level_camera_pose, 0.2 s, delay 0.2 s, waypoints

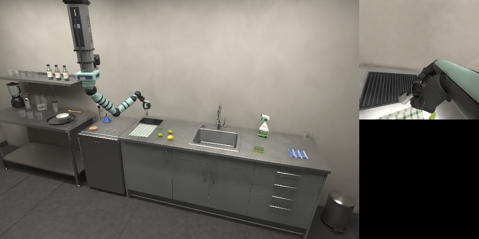R -401 961 2557, 0 100 0, 79 0 61, 32, tips 15 21 124, 22 69 125, 5 69 125, -12 42 56, -28 39 51. Base. Camera 1172, 0 40 92, 100 -1 0
R400740889500600500579500561032t500500500i500500500m500500500r500500500l500500500 B500500500

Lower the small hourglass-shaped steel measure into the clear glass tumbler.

R400740889500600500579501562018t502521495i499489497m500490497l500499501 B500450472
